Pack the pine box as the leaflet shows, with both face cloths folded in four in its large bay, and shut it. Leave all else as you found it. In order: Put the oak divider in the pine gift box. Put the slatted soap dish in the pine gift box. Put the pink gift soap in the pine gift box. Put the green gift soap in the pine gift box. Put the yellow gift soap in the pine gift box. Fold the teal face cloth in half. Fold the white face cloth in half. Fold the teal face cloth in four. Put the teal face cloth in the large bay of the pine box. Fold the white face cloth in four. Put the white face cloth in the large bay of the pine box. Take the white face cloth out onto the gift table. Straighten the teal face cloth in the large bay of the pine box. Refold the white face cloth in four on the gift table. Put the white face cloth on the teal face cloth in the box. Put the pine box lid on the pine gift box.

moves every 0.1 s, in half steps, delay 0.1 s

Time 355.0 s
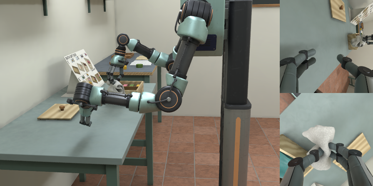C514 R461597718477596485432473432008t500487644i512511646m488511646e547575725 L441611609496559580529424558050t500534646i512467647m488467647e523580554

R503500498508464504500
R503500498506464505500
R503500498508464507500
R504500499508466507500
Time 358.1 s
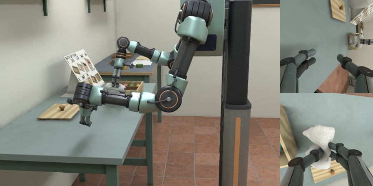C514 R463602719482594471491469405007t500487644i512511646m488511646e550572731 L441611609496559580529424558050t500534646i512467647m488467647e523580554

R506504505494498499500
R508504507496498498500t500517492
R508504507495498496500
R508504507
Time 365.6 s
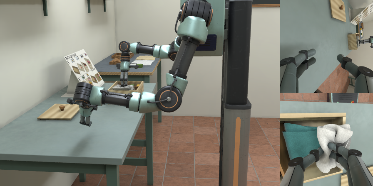C514 R474613756496597477486477404007t500487644i512511646m488511645e552561745 L441611609496559580529424558050t500534646i512467647m488467647e523580554

hold
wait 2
R503498500
R502498503
R502500506
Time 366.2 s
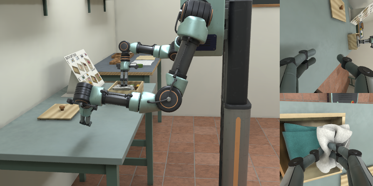C514 R474613756496597477486477404007t500487644i512511646m488511645e552561745 L441611609496559580529424558050t500534646i512467647m488467647e523580554

R502500509
R502502509
R503502508
R503502508
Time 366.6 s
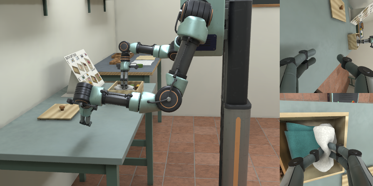C514 R474613758496597477486477404007t500487644i512511646m488511645e551560745 L441611609496559580529424558050t500534646i512467647m488467647e523580554

R504504509
R504504509
R504504509
R503502510
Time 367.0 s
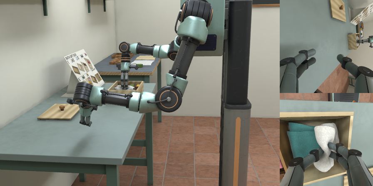C514 R474615760496597477486477404007t500487644i512511646m488511645e551560746 L441611609496559580529424558050t500534646i512467647m488467647e523580554

R503502510
R504504509503500500500
R505504506
R505504506
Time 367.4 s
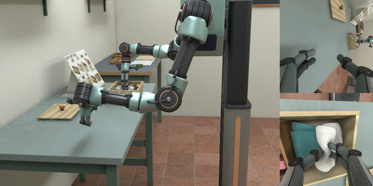C514 R474616762496597478486478404007t500487644i512511646m488511645e551560746 L441611609496559580529424558050t500534646i512467647m488467647e523580554

R505506506502500499500
R502506506
R501506504
R502506503503498500500
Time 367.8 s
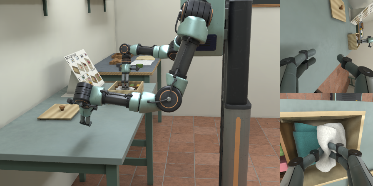C514 R475618764497598479486478403007t500487644i512511646m488511645e551560746 L441611609496559580529424558050t500534646i512467647m488467647e523580554

R502506503
R502506503500500500500
R502506503
R501506502
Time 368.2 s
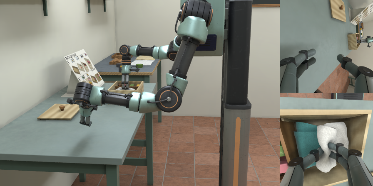C514 R475620765497598479486479403007t500487644i512511646m488511645e550560745 L441611609496559580529424558050t500534646i512467647m488467647e523580554

R502506499
hold
hold
hold
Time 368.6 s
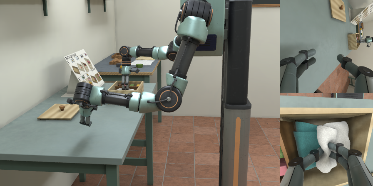C514 R475621765497598479486479403007t500487644i512511646m488511645e549560745 L441611609496559580529424558050t500534646i512467647m488467647e523580554

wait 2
R499496498503500500500t500512494i500491496m500491496
R500494500506500501500t500496500i500506500m500506500
R502492499507500500500t500495501i500507501m500506501
R504488502509500498500t500486501i500516501m500515501
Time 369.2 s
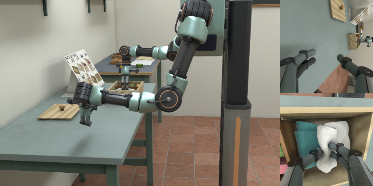C514 R475621766497598482486481403013t500484644i512513646m488514646e550561745 L441611609496559580529424558050t500534646i512467647m488467647e523580554

R502484503512500499500t500492501i500510501m500509501
R503480508510500500500t500486500i500515500m500515500
R504476509507500500500t500485500i500516500m500516500
R503474510506500498500i500512500m500513500
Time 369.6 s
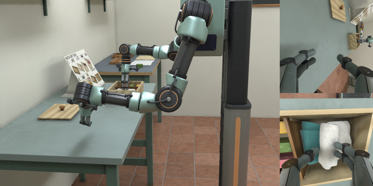C514 R475617767498599489486488402040t500471646i512528647m488528647e551560745 L441611609496559580529424558050t500534646i512467647m488467647e523580554

R503474510506500498500t500493500
R501474504504500499500
R500472500504500499500m500501500
R500470497
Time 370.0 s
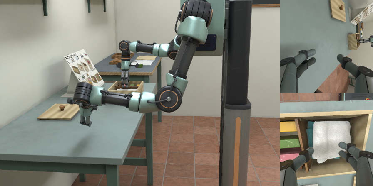C514 R475612769499600492486492401059t500461646i512537647m488538647e551559747 L441611609496559580529424558050t500534646i512467647m488467647e523580554

R502470496503500500500
R502472496503500500500
R501474494503500500500
R500474493504500502500
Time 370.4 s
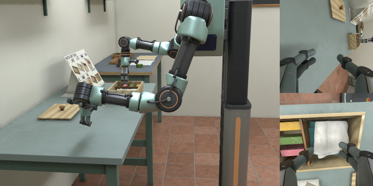C514 R475606769499600495486495401059t500461646i512537647m488538647e551557748 L441611609496559580529424558050t500534646i512467647m488467647e523580554

R496474491502500503500
R494474489501500504500
R493474490502500506500
R494482492
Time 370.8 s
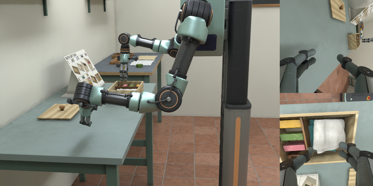C514 R473601767496600497486496401059t500461646i512537647m488538647e552556749 L441611609496559580529424558050t500534646i512467647m488467647e523580554

R494486492501500504500
R498492494
hold
hold
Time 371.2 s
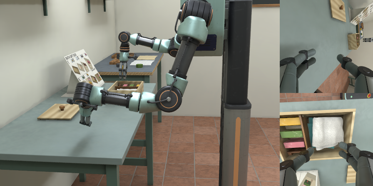C514 R472599766494600497486496401059t500461646i512537647m488538647e552555750 L441611609496559580529424558050t500534646i512467647m488467647e523580554

Rt500503500i500498500m500497500
R502502499502500499500t500505500i500496500
R500508497505500496500t500503500i500497500m500497500
R500510497505500496500t500505500i500495500m500495500
R500508497506500498500t500505500i500495500m500495500
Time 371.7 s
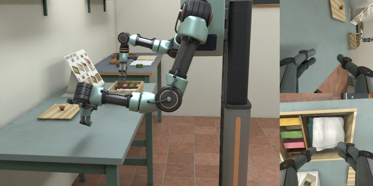C514 R472601766495600499486498401053t500465646i512534647m488535647e551557749 L441611609496559580529424558050t500534646i512467647m488467647e523580554

R500508497506500498500t500504500m500495500
R502508499506500498500t500506499i500495499m500495499
R500508500505500496500t500504500i500496500m500496500
R499508498505500496500t500505500i500495500m500495500
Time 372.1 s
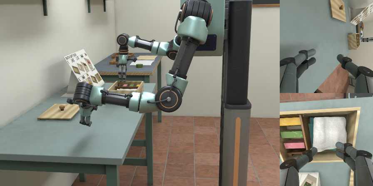C514 R472603766497600503486503401042t500471645i512529646m488529646e550559746 L441611609496559580529424558050t500534646i512467647m488467647e523580554

R499508498506500498500i500496500m500496500
R499508498506500498500t500505499i500496499
R499508498504500499500t500511497i500491498m500492498
R499506498504500499500t500505500i500496500m500496500
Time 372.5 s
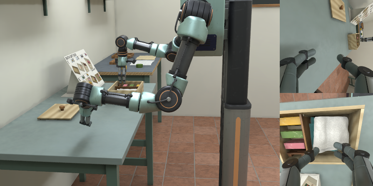C514 R471605766499600507486507401032t500476645i512524646m488525646e548561744 L441611609496559580529424558050t500534646i512467647m488467647e523580554

R499508498506500498500i500497501m500496501
R499508498i500501501m500501501
R502508499504500499500t500506499i500495499m500496499
R502510499506500498500t500499500i500499500m500498500
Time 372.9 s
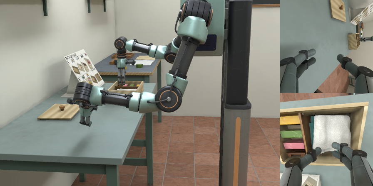C514 R470607766500600510486510401024t500480645i512521646m488521647e546563741 L441611609496559580529424558050t500534646i512467647m488467647e523580554

R500510497t500503500i500496500m500496500
R500508497504502499500t500501501i500497501m500497501
R500508497504502499500t500501500i500499500m500499500
R499510498504500499500t500507497i500495498m500494498
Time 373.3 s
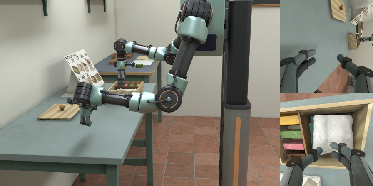C514 R470610766502599513486513402017t500483645i512517647m488517647e546564739 L441611609496559580529424558050t500534646i512467647m488467647e523580554

R500508500507500500500t500502499i500498499m500498499
R500508500t500506498i500494498m500495498
R502510499504500499500t500501502i500498501m500498501
R500508500504500499500i500498501
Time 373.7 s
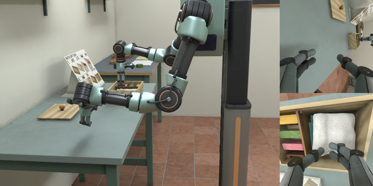C514 R469612766502599517486517402009t500488643i512513645m488514645e545566737 L441611609496559580529424558050t500534646i512467647m488467647e523580554

R502510499504500499500t500500502i500499502m500498502
R500510500506500501500t500502500i500498500m500498500
R502510499506500501500t500501500i500499500m500499500
R502508499504500499500t500505500i500495500m500495500
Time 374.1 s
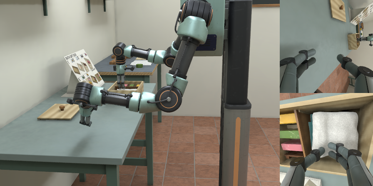C514 R469615767502598520486521403006t500489645i512511646m488512647e545567735 L441611609496559580529424558050t500534646i512467647m488467647e523580554

R501508502504498499500
R501508502t500504500i500495500m500495500
R502508499503500500500
R502510499t500508496i500494497m500493497
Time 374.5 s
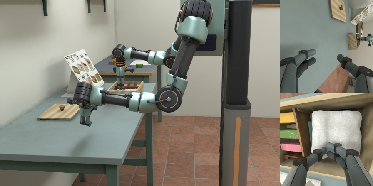C514 R469617767503597523487523404000t500493645i512507647m488507647e544569734 L441611609496559580529424558050t500534646i512467647m488467647e523580554

R502510499t500515492i500488494m500488494
R503510500t500519489i500485492m500485492
R503510500
R503508500i500488494m500488494
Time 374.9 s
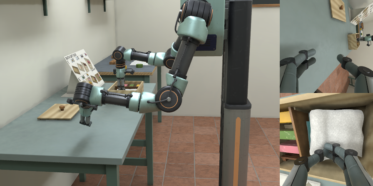C514 R469620767503597524487524404000t500498643i512503645m488503645e544569733 L441611609496559580529424558050t500534646i512467647m488467647e523580554

R502508499i500488494
R502510499
hold
hold
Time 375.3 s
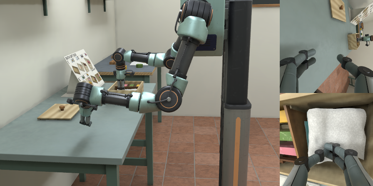C514 R469622767503597524487524404000t500499643i512503645m488503645e544570732 L441611609496559580529424558050t500534646i512467647m488467647e523580554

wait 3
R502500499
hold
R502502499
R502504499
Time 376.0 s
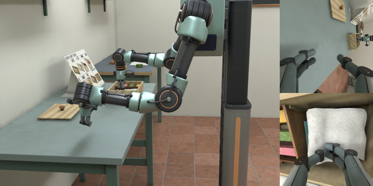C514 R469623767503597524487524404000t500499643i512503645m488503645e544570732 L441611609496559580529424558050t500534646i512467647m488467647e523580554

R503506500
R502504503
R502500506
R502498506
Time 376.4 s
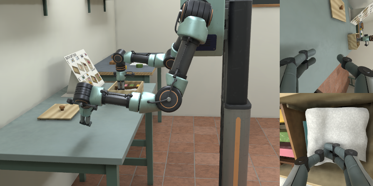C514 R469624768503597524487524404000t500499643i512503645m488503645e544570732 L441611609496559580529424558050t500534646i512467647m488467647e523580554

R502498506
R503498508
R502498509
R502498509
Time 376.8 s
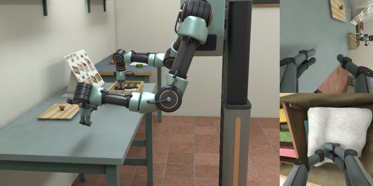C514 R469624769503597524487524404000t500499643i512503645m488503645e544569732 L441611609496559580529424558050t500534646i512467647m488467647e523580554

R502498506
R504498505
hold
hold
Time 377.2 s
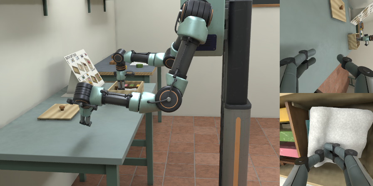C514 R469624771503597524487524404000t500499643i512503645m488502644e544569733 L441611609496559580529424558050t500534646i512467647m488467647e523580554

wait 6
R503500500
hold
hold
hold
R502498499
R500498497t500514492
R501498494
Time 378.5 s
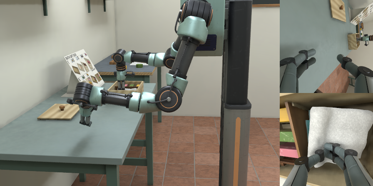C514 R469624771503597524487524404000t500499643i512503645m488502644e544569733 L441611609496559580529424558050t500534646i512467647m488467647e523580554

R501498492
R502498489
R502498489
R502498489
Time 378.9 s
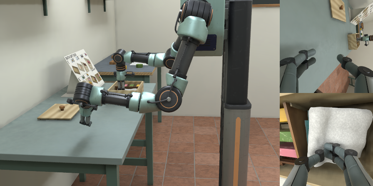C514 R469624770503597524487524404000t500499643i512503645m488502644e544569732 L441611609496559580529424558050t500534646i512467647m488467647e523580554

R502498489
R501496492
R501494494
R499492496
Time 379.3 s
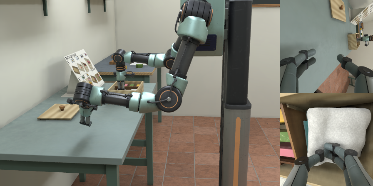C514 R469624768503597524487524404000t500499643i512503645m488502644e544570732 L441611609496559580529424558050t500534646i512467647m488467647e523580554

R500488497
R502486499
R502486499
R502488499
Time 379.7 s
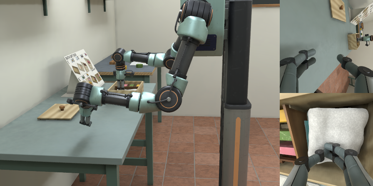C514 R469622767503597524487524404000t500499643i512503645m488502644e544570732 L441611609496559580529424558050t500534646i512467647m488467647e523580554

hold
R501494502
hold
R502498499
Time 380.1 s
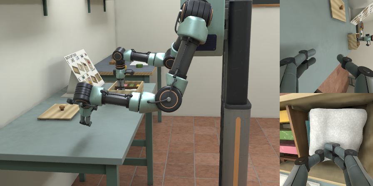C514 R469621767503597524487524404000t500499643i512503645m488502644e544569732 L441611609496559580529424558050t500534646i512467647m488467647e523580554

hold
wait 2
R503498500
R504498505
R505498506
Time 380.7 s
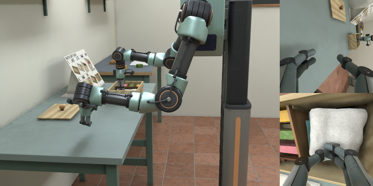C514 R469621768503597524487524404000t500499643i512503645m488502644e544569732 L441611609496559580529424558050t500534646i512467647m488467647e523580554

R505498506
R505498506
R503496508
R503496508
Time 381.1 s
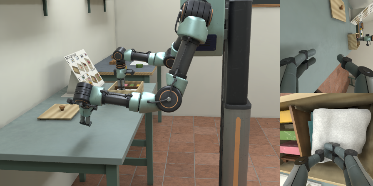C514 R469621769503597524487524404000t500499643i512503645m488502644e544569733 L441611609496559580529424558050t500534646i512467647m488467647e523580554

R502498509
R502498509
R502498509
R502498509
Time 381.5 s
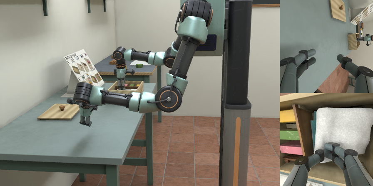C514 R469621771503597524487524404000t500499643i512503645m488502644e544568734 L441611609496559580529424558050t500534646i512467647m488467647e523580554

R502498509
R502496509
R503496508
R504498509
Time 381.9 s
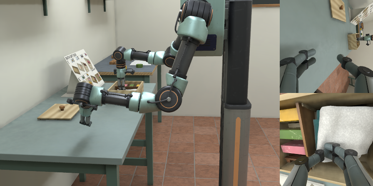C514 R469621774503597524487524404000t500499643i512503645m488502644e544567735 L441611609496559580529424558050t500534646i512467647m488467647e523580554

R503498508
R502498506
hold
hold
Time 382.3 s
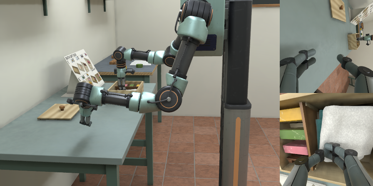C514 R470621775503597524487524404000t500499643i512503645m488502644e544567736 L441611609496559580529424558050t500534646i512467647m488467647e523580554

R502498499
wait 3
R500488497
R500480497497500500500
R501470494496500501500
R500464490494500502500
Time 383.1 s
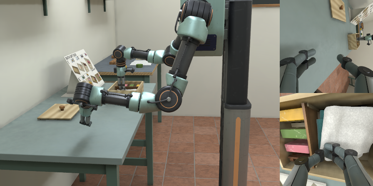C514 R469619775503597522487523403000t500499643i512503645m488502644e543566736 L441611609496559580529424558050t500534646i512467647m488467647e523580554

R497462490493500500500t500508495i500493497m500494497
R495462486491500502500t500498500i500501500m500502500
R492466483491500502500t500484503i500513502m500514502
R491470482492500503500t500491503i500507502m500508502
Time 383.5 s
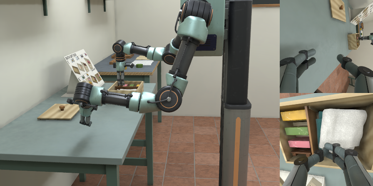C514 R468611772502599517486517402000t500497643i512504645m488504645e543564739 L441611609496559580529424558050t500534646i512467647m488467647e523580554

R489470478492500503500t500485502i500514501m500514501
R487470477492500503500t500495501i500505501m500505501
R486472475492500503500t500488500i500511500m500511500
R488474474492500503500t500496500i500503500m500503500
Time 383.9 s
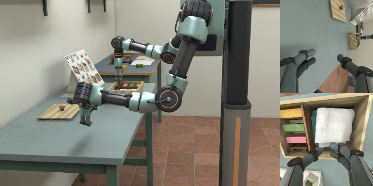C514 R465605768499599511486511402016t500483646i512516647m488516646e541562740 L441611609496559580529424558050t500534646i512467647m488467647e523580554

R488474474492500506500t500490500i500510500m500510500
R488476474492500506500t500497500i500503500m500503500
R487478473494500505500t500490500i500511500m500511500
R485480471495500506500t500497500i500503500m500503500
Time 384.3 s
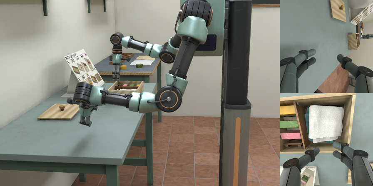C514 R462600762496600506486505401032t500475646i512523647m488523646e540562739 L441611609496559580529424558050t500534646i512467647m488467647e523580554

R483482471495500506500t500490500i500511500m500511500
R483484471495500506500t500497500i500503500m500503500
R486488478496500508500t500490500i500511500m500511500
R491492484t500486500i500514500m500514500
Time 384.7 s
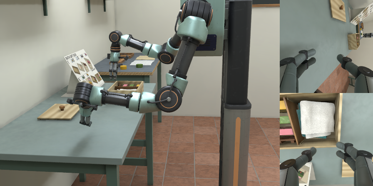C514 R458597756491600502486501401047t500467646i512531647m488531647e537562738 L441611609496559580529424558050t500534646i512467647m488467647e523580554

R497496492
hold
hold
hold
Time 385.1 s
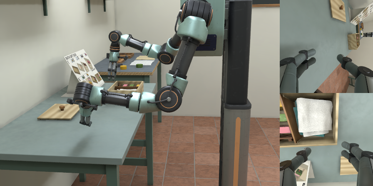C514 R457597755489599502486500401074t500454646i512545647m488545647e537563737 L441611609496559580529424558050t500534646i512467647m488467647e523580554

Ri500500499m500499500
R504500502t500504500i500497500m500496500
R508500507t500500499i500500499m500499500
R509500508502500499500t500505500i500497500m500496500
R509500508t500502500m500498500
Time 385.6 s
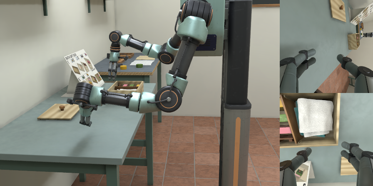C514 R457597756490599502486500401071t500455645i512544646m488543647e538562738 L441611609496559580529424558050t500534646i512467647m488467647e523580554

R510500507t500507500i500495500m500495500
R509500506502500499500t500501500i500499500m500499500
R508500507t500499500m500501500
R508502507500500497500t500501500i500498500m500499500
